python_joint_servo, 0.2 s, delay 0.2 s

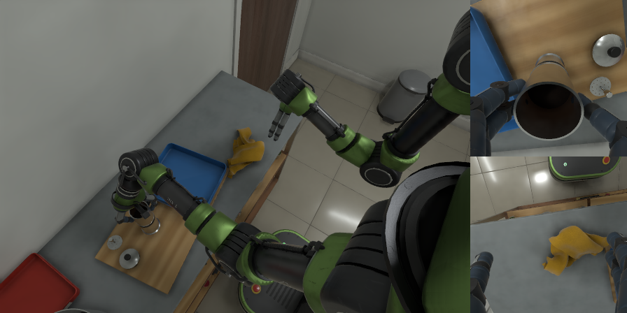R joints -4 -8 122 -43 -111 -104, 397 -270 223, 0 0 -100, 0 100 0, 126, tips 0 -75 146, 12 74 147, -12 74 147. L joints -3 19 78 -39 -91 -101, 590 264 147, -2 -2 -100, 18 98 -2, 50, tips 0 35 144, 12 -33 146, -12 -31 146. Torso joints 733. Base. Camera 201 342 978, 28 -44 -85, -80 -60 4
right.servo_j([-0.064, -0.131, 2.135, -0.753, -1.934, -1.813])
right.gripper.move(0.126)
right.move_thumb(0.000, -0.075, 0.146)
right.move_index(0.012, 0.074, 0.147)
right.move_middle(-0.012, 0.074, 0.147)
left.servo_j([-0.045, 0.327, 1.357, -0.673, -1.588, -1.754])
left.gripper.move(0.050)
left.move_thumb(0.000, 0.035, 0.144)
left.move_index(0.012, -0.033, 0.146)
left.move_middle(-0.012, -0.031, 0.146)
torso.move(0.733)
base.move(0.000, 0.000, 0.000)

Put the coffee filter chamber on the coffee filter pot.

left.servo_j([-0.044, 0.327, 1.340, -0.673, -1.573, -1.744])
left.gripper.move(0.035)
left.move_thumb(0.000, 0.008, 0.137)
left.move_index(0.012, -0.010, 0.140)
left.move_middle(-0.012, -0.009, 0.141)
